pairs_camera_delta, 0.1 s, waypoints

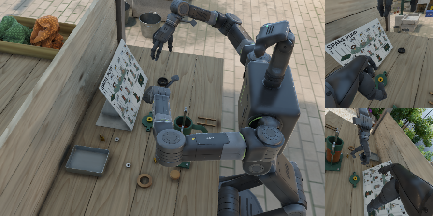R 2 -262 1518, -12 74 66, -64 45 -62, 96, tips 15 -12 123, 24 103 125, 7 106 125, -10 40 66, -21 39 60. L -14 -37 1489, 29 42 86, 68 54 -49, 25, tips 17 -19 107, 17 -75 107, 6 -44 74, -10 -40 66, -21 -39 60. Base. Camera 2000, 6 -70 -71

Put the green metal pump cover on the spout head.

R: position x=+0 y=+1 z=+1 rotation rx=-0.3 ry=+0.3 rz=+0.0 thumb thumb_x=+0 thumb_y=+0 thumb_z=+0 index index_x=-1 index_y=+2 index_z=-1 middle middle_x=+0 middle_y=+0 middle_z=+0 ring ring_x=+0 ring_y=+0 ring_z=-1 little little_x=+0 little_y=+0 little_z=+0 | L: position x=-37 y=+34 z=+84 rotation rx=-0.2 ry=-0.9 rz=+0.0 grip=-1 thumb thumb_x=-1 thumb_y=+0 thumb_z=+1 middle middle_x=+0 middle_y=+0 middle_z=+0 ring ring_x=+0 ring_y=+0 ring_z=+0 little little_x=+0 little_y=+0 little_z=+0 | base forward=+0 left=+0 turn_left=+0.0
